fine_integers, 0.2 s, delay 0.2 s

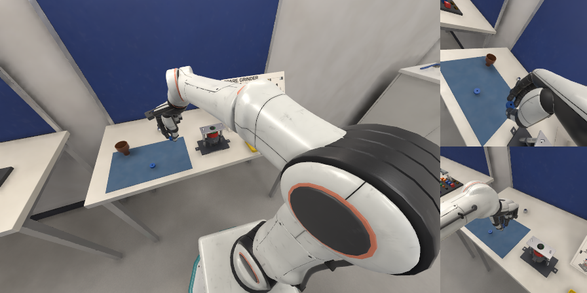R 542 220 160, -1 0 -100, 86 51 -1, 13, tips 22 50 175, 34 88 178, 8 82 177, -14 61 79, -31 60 72. Camera 19 137 592, 68 -17 -72, -25 -97 0
54248,22044,16040,-15513,-27234,124,1340,2167,5021,17520,3407,8777,17827,830,8204,17728,-1416,6089,7919,-3140,5996,7207

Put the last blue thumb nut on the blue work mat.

52901,25894,11781,-19423,-24714,106,0,2347,7260,16710,3128,7348,17363,807,7269,17312,-1468,6055,7920,-3087,6000,7226
